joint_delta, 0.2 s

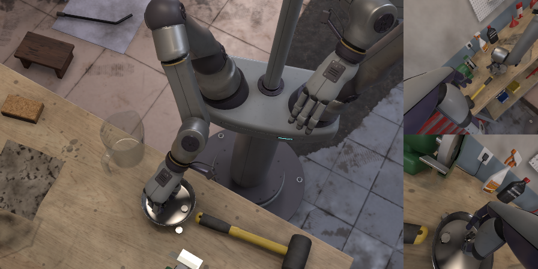R joints -15 17 133 -88 44 118, 488 -231 39, 1 0 -100, 83 -56 1, 12, tips 16 27 137, 25 75 138, 6 36 98, -11 30 88. L joints -65 -5 93 -30 79 35, 287 81 365, 0 0 -100, -90 45 0, 106, tips 17 12 136, 28 -115 137, 6 -116 138, -18 -116 134. Camera 937 -63 1419, -44 -7 -90, -21 98 2

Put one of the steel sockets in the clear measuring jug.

R500497499515505490500t500500500i500500500m500500500r500501500
